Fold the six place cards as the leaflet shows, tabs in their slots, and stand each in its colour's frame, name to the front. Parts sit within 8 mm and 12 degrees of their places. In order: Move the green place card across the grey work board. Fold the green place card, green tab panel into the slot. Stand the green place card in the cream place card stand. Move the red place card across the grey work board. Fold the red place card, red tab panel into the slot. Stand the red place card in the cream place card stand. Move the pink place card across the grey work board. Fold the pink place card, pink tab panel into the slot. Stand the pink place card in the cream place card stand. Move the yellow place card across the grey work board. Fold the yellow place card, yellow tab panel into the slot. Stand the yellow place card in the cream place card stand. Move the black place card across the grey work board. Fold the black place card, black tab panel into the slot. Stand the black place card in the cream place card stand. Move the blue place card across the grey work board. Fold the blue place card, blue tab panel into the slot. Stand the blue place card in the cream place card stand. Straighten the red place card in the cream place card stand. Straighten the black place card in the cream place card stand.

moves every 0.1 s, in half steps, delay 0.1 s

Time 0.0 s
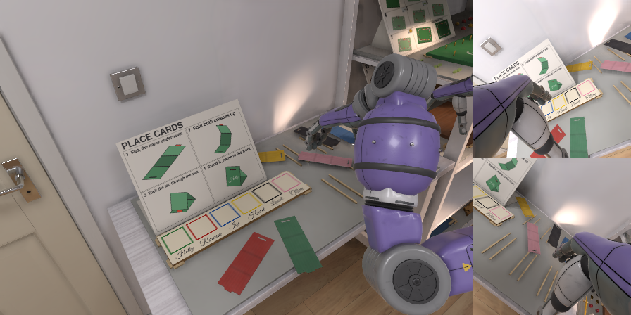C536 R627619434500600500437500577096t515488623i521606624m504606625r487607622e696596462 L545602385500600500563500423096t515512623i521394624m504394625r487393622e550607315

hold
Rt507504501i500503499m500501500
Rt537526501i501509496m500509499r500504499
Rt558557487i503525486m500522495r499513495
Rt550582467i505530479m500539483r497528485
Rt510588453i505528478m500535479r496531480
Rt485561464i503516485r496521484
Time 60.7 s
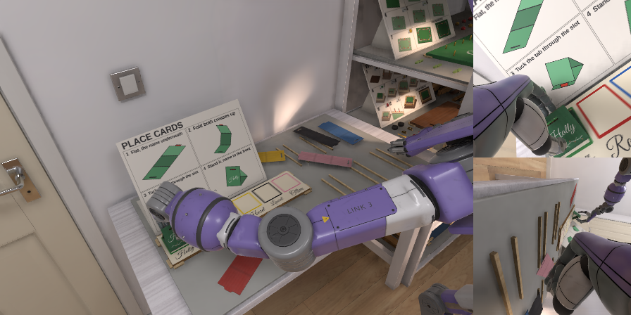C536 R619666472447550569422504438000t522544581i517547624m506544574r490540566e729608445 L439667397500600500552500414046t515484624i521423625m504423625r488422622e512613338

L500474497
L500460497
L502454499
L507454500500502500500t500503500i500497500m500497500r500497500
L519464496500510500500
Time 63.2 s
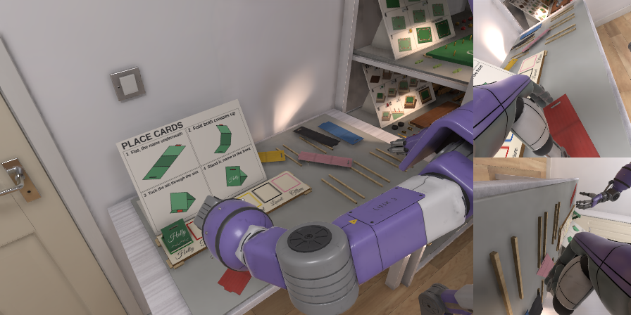C536 R619666472447550569422504438000t522544581i517547624m506544574r490540566e729608445 L493671382499600498448498415090t515505625i521401626m504401625r488400622e518593310

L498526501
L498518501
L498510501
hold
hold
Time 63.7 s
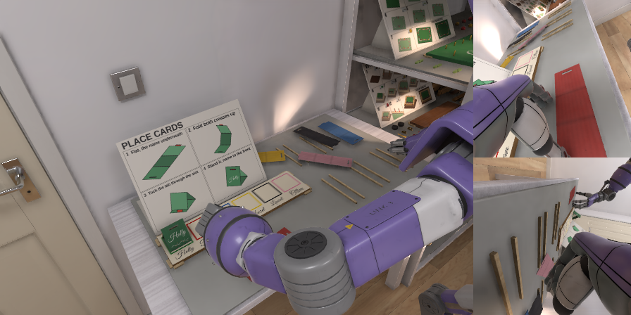C536 R619666472447550569422504438000t522544581i517547624m506544574r490540566e729608445 L492676383499600498447498415090t515505625i521401626m504401625r488400622e517598311

hold
L503500500500504500500
L506500501500508500500t500499500i500501500m500501500r500501500
L511500502500518500500t500496500i500502500m500502500
L515498504500526500500t500499500
L521500505500530500500t500498500i500501500r500502500
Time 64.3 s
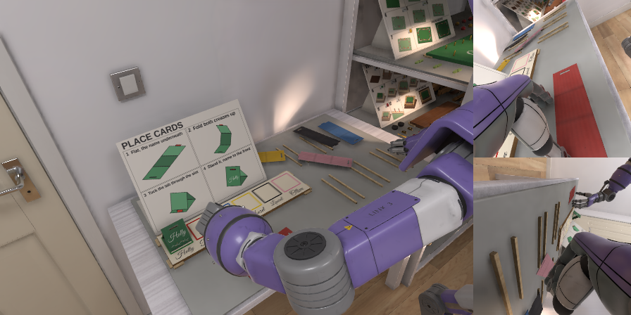C536 R619666472447550569422504438000t522544581i517547624m506544574r490540566e729608445 L494676383499600499441498419087t515504625i521402626m504401625r488401622e517599312

L525500507500534500500t500493501i500504501m500503500r500503500
L525502507500534500500t500499500i499500500m500501500r500502500
L525502507500534500500t500496500i500502500m500502500r500502500
L525500507500534500500t500503499i500497499
L526500506499534498500t500498500i500501500m500502500r500502500
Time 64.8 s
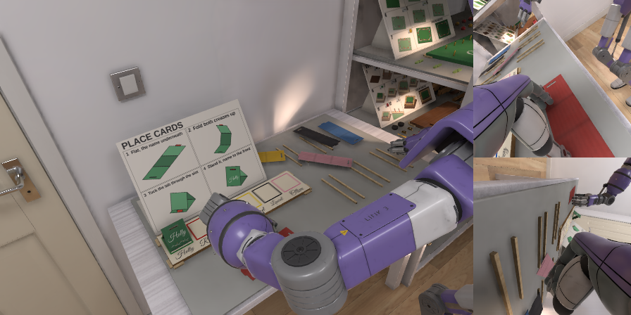C536 R619666472447550569422504438000t522544581i517547624m506544574r490540566e729608445 L500676385498600499420498440081t515500625i521404626m504404625r488403622e516605315

L526500506499534498500t500502499
L525500507500534500500t500498500r500502500
L523500506500530500500t500493500i500503500m500502500
L519502503500526500500t500499500i500499500m501500500
L513506501500516500500t500502500i500501500m500501500e498504511
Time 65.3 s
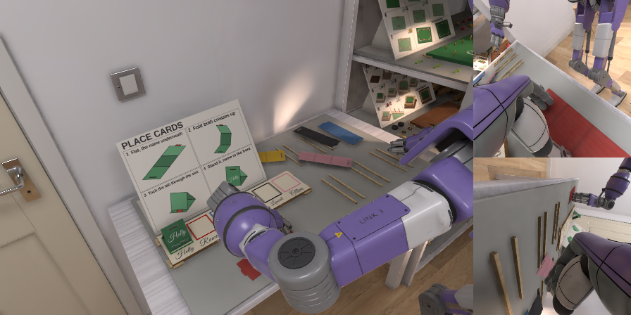C536 R619666472447550569422504438000t522544581i517547624m506544574r490540566e729608445 L507676386498600500405498468077t515498625i521406626m504406625r488406622e516610320

L508508501500508500500
L501508502
L500508500
hold
L499506498m500500501
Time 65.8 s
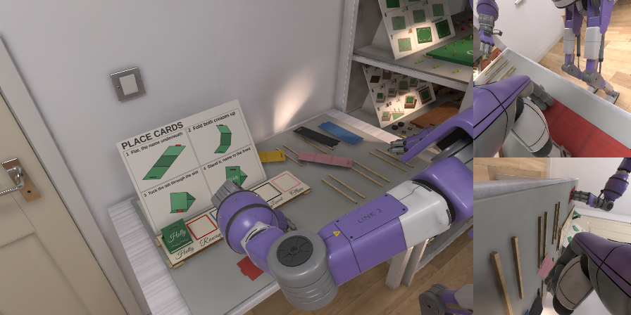C536 R619666472447550569422504438000t522544581i517547624m506544574r490540566e728608445 L509677387498600500403499477078t515500625i521407626m504407625r488406622e516611322

hold
L499504498498500501500i500500499m500499501
hold
hold
L500504497498494501500
L500504497498490501500m501499501
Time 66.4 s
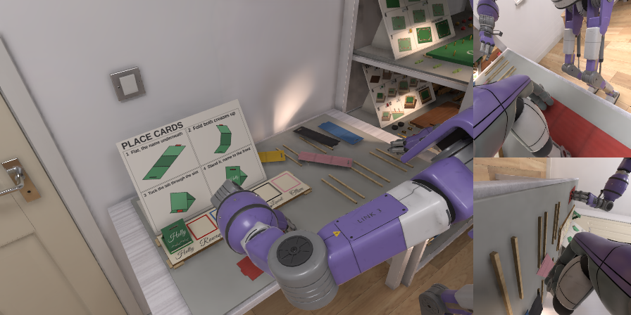C536 R619666472447550569422504438000t522544581i517547624m506544574r490540566e728608445 L508677387499600500403499477078t515500625i521407625m504407625r488406622e516612322

L500504497498484501500
L503504498498476501500
L503504498498472501500
L502504496500470503500m499499500
R498500501 L501504494501468502500m498499500
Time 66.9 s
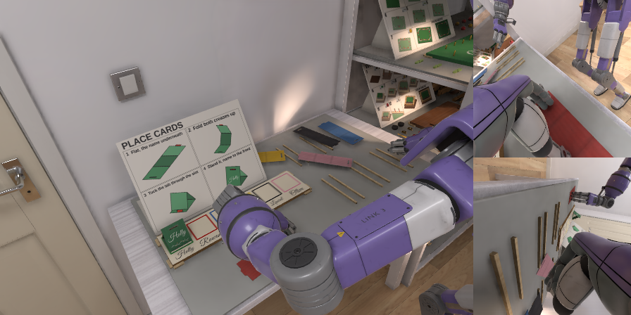C536 R619666472447550569422504437000t522544581i517547624m506544574r490540566e728608445 L509677386499600499408499461078t515500625i521407625m506407626r488406622e516608318

L501504494500470500500
L499504496498480501500
Lm498501501
hold
hold
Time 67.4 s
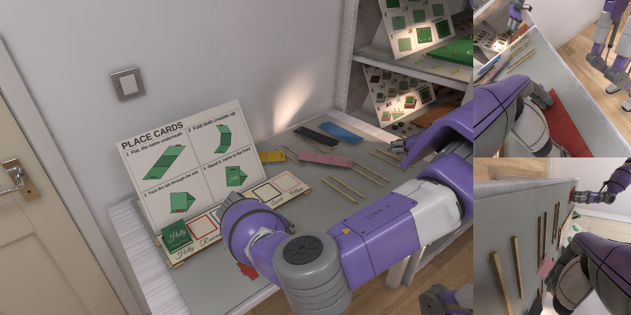C536 R619666472447550569422504438000t522544581i517547624m506544574r490540566e728608445 L510677385499600499417499444079t515500625i521407625m504405625r488406622e517602313

L496502501498502501500
L496500501498504501500m499502500
L496498501500508503500
L497494500501516502500
L497490500500522500500
L497490500499524498500m501500500
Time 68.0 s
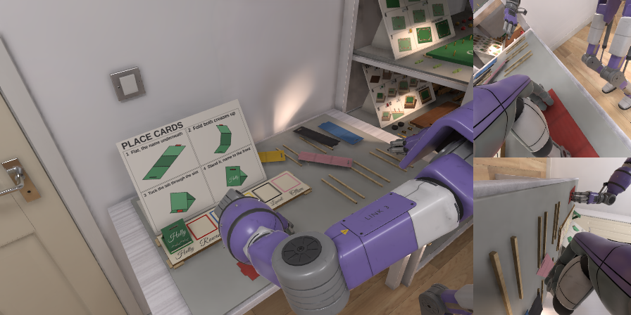C536 R619666472447550569422504438000t522544581i517547624m506544574r490540566e728608445 L509677385498600500413498450078t515500625i521407625m503407625r488406622e517604314

L494494499500528500500
L496498501500532500500
L497500500498532501500
L497500500498532501500
L497500500499532498500
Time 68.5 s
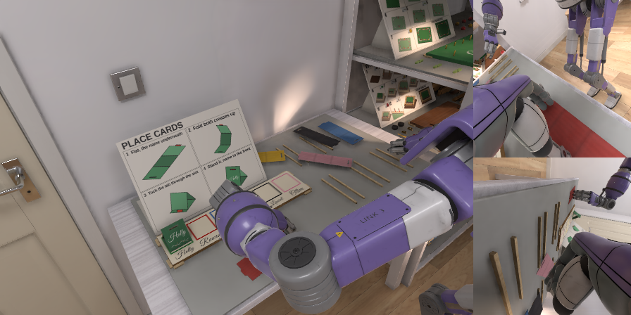C536 R619666472447550569422504438000t522544581i517547624m506544574r490540566e728608445 L508675385498600500403499476078t515500625i521407625m504407625r488406622e516610320

L497500500499532498500
L497500500500532500500
L497500500500532500500
L496500498500534500500
L494500499498534501500
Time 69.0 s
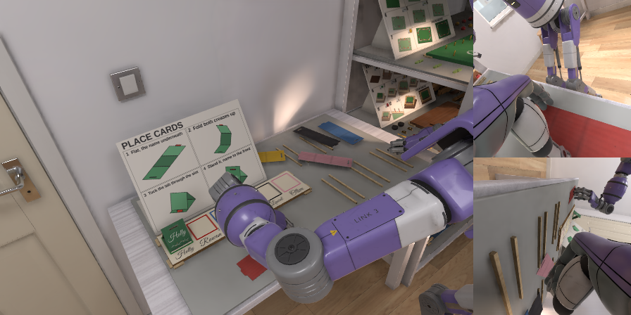C536 R619666472447550569422504438000t522544581i517547624m506544574r490540566e728608445 L507675384499600500400499506078t515500625i521407625m504407625r488406622e515615326

L496500501498532501500e494504523
L496500501500532500500i500501501r500501500
L494500499500532500500t500499500
L496500498499532498500i500501500e497498519
L497498500499532498500
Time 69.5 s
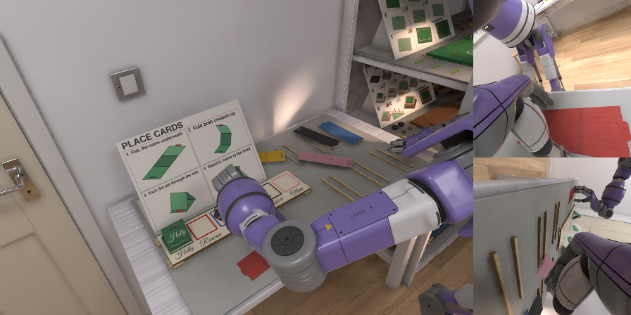C536 R619666472447550569422504438000t522544581i517547624m506544574r490540566e728608445 L506675384499600501407499537078t515500625i521407626m504407625r488407622e514617332

L497498500500532500500e493488517
L497500500500532500500
L496500498500532500500e492486513
L499504498500528500500
L500504500500524500500e494486509
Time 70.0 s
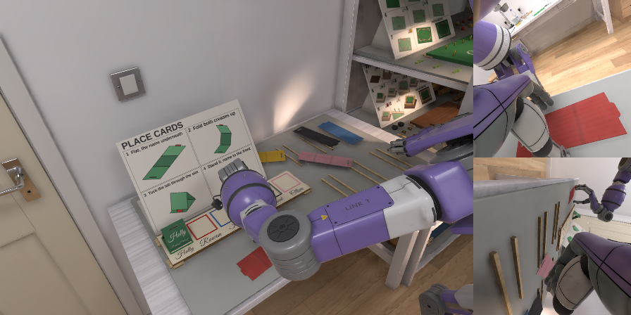C536 R619666472447550569422504438000t522544581i517547624m506544574r490540566e728608445 L505675384500600500423500564076t515499625i521408625m504407625r488407622e513614337

L500508500500522500500
L500508500501520502500e497492507
L500508500501514502500
L500506500500508500500
L500508500
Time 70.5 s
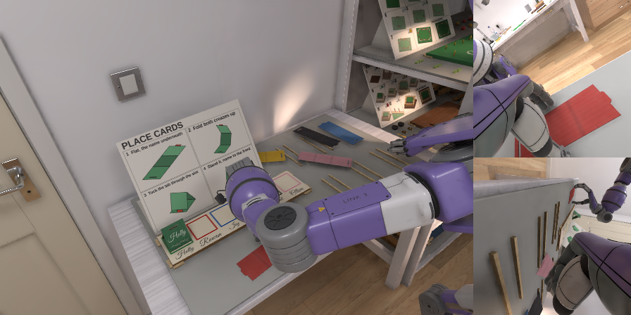C536 R619666473447550569422504438000t522544581i517547624m506544574r490540566e728608445 L505677384500600501436499577076t515499625i521408625m504407625r488407622e512612338

L502506499
L502506499
hold
hold
Lt500498500i500504500m500503500r500502500
Lt500492500i500509500m500508500r500508500
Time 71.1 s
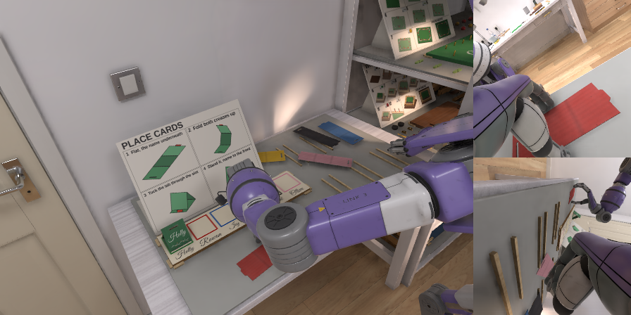C536 R619666472447550569422504438000t522544581i517547624m506544574r490540566e728608445 L505678384500600500438500578076t515499625i521408625m504408625r488407622e512612339

Lt500489500i500513500m500512500r500512500
Lt500489500i500513500m500512500r500512500
Lt500490500i500511500m500512500r500512500
Lt500490500i500505500m500512500r500505500
Lt500501500i500501500m500499500r500503500
